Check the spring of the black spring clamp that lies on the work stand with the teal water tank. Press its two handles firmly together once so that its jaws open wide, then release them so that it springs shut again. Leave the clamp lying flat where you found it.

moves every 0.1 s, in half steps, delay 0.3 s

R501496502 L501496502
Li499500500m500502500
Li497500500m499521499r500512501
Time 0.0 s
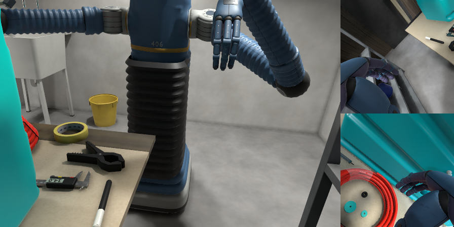C524 R373542407500600500485500401116t515473639i523611642m506611642r489611637e316524532 L533529409500600500515500599116t515527639i523389642m506389642r489388637e617560472

Li495500500m499554482r499550491
Li493500500m500568458r500573464
Lm501552443r502563437
Lr502530444
hold
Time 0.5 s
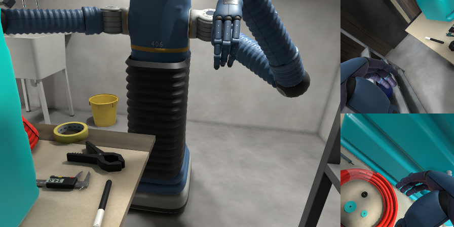C524 R373542407500600500485500401116t515473639i523611642m506611642r489611637e316524532 L533529409500600500515500599096t515527639i518389642m505442624r489438627e617560472

Lm500501494r501500491
Lt500499500i500501500
L486500499500502500500t500496502i500504500e501490497
L461506492500504500500t500493502i500508500e505468493
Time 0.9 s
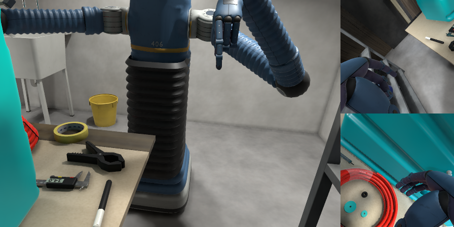C524 R373542407500600500485500401116t515473639i523611642m506611642r489611637e316524532 L533529409500600500515500599085t515527639i515389642m506466582r491468572e617560472

L434510484500508500500t500491502i500510500e500450484
L414518477498510501500i500505500e487450477
L403522474498510501500t500493501i500505500e459472468
L399526474499512503500t500497501i500504500e435498465
